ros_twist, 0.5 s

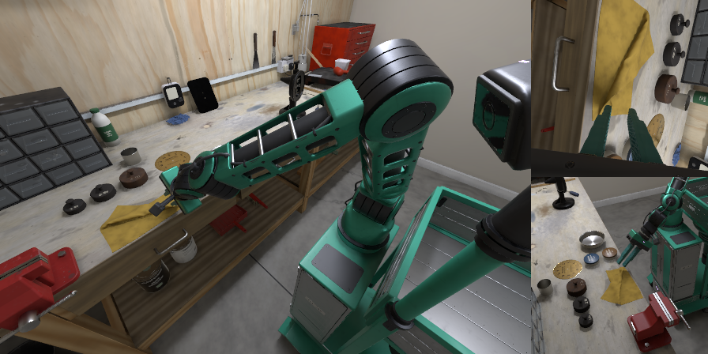R 763 395 52, 71 6 -70, 70 1 71, 28. Camera 217 508 556, 52 -54 -67, -72 -69 0

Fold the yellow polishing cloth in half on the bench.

twist: {linear: {x: 0.099, y: 0.120, z: 0.048}, angular: {x: 0.22, y: 0.73, z: 0.11}}
gripper: {position: 0.028}
